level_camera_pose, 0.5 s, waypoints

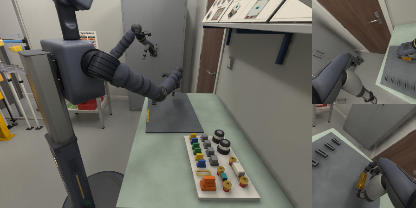R 138 500 1189, 0 100 -1, -1 1 100, 29, tips 15 17 124, 16 76 125, 7 45 63, -10 42 56, -22 42 51. L -48 233 1251, 0 100 0, -69 0 -73, 96, tips 15 12 123, 21 -106 124, 4 -106 125, -13 -107 122, -28 -104 102. Base. Camera 572, 0 45 89, 100 0 0
R534625547500600499499501600029t500500500i500500500m500500500r500500500l500500500 L488558563500600500431500427096t500500500i500500500m500500500r500500500l500500500 B500500500

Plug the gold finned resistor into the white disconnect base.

R539623496500600499542500591014t501518497i502483497 L488558562500600500431500427096
